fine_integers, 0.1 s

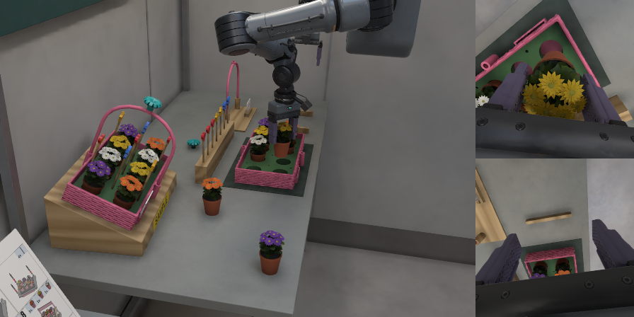R 240 -460 281, 0 0 -100, -100 -1 0, 93. L 255 68 169, 0 0 -100, 71 71 0, 68. Base. Camera 92 1612 834, 18 -88 -43, -98 -21 3
24026,-46031,28137,22263,-22138,24,9337,25470,6841,16911,-11990,-28995,-24,6771,0,0,0

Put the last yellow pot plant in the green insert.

24008,-46018,28157,22272,-22146,16,9337,25462,1955,16880,-12007,-29004,18,6165,-7,-7,-1
